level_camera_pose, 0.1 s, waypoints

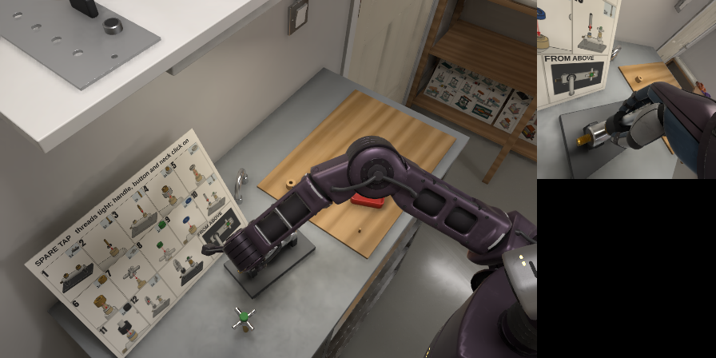R -39 864 467, 0 100 0, 23 0 97, 30, tips 12 17 105, 20 60 106, 5 60 106, -8 34 55, -18 33 50. Base. Camera 965, -1 79 61, 100 1 0
R490716367500600500523500597030t500500500i500500500m500500500r500500500l500500500 B500500500

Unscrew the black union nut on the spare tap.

R490716367500600500481500598013t502528490i498487496m499489495r500500498l500500498
